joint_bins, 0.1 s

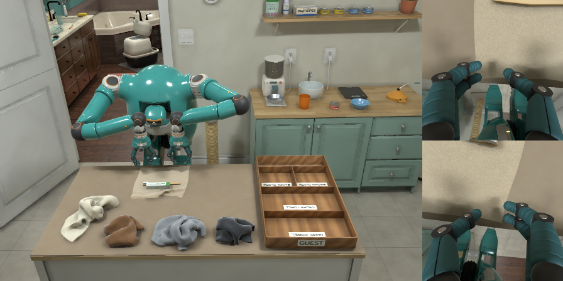R joints 78 35 -59 121 71 -105 170, 352 -31 863, 3 0 -100, 27 -96 1, 36, tips 0 -27 145, 12 26 147, -12 26 146. L joints 93 65 -81 135 -99 79 7, 333 148 863, 1 0 -100, 9 -100 0, 35, tips 0 27 146, 12 -26 147, -12 -26 146. Torso joints 445. Base. Camera 1940 464 1878, -87 -9 -48, -8 100 -3

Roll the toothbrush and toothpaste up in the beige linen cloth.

131 128 131 115 129 129 120 74 128 128 128 128 128 128 128 128 128 130 128 130 115 133 129 115 73 128 128 128 128 128 128 128 128 128 128 128 128 128
